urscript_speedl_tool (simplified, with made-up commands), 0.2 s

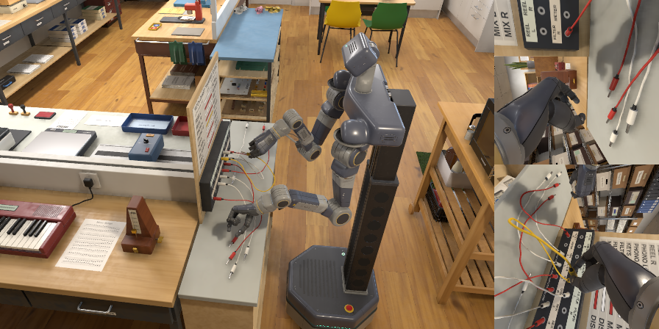R 15 1004 1378, -62 71 34, -47 0 -88, 2, tips 13 34 124, 16 57 125, 6 45 62, -10 43 56, -22 42 51. L -59 1115 1029, -47 71 -53, 77 3 -64, 13, tips 15 -27 124, 15 -67 125, 6 -44 74, -10 -40 66, -21 -39 60. Base. Camera 1222, 0 61 79, 100 1 0

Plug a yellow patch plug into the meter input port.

right: speedl(in_tool([0.028, 0.238, -0.012, -0.26, 0.00, -0.28]), a=5)
right: rq_move(254)
right: set_thumb([0.001, 0.021, -0.005])
right: set_index([0.005, -0.018, -0.010])
right: set_middle([0.000, 0.000, 0.000])
right: set_ring([0.000, 0.000, 0.000])
right: set_little([0.000, 0.000, 0.000])
left: speedl(in_tool([0.049, 0.056, 0.155, -0.17, -0.04, -0.48]), a=5)
left: rq_move(222)
left: set_thumb([0.000, 0.000, 0.000])
left: set_index([0.000, 0.000, 0.000])
left: set_middle([0.000, 0.000, 0.000])
left: set_ring([0.000, 0.000, 0.000])
left: set_little([0.000, 0.000, 0.000])
set_base([0.000, 0.000, 0.00])
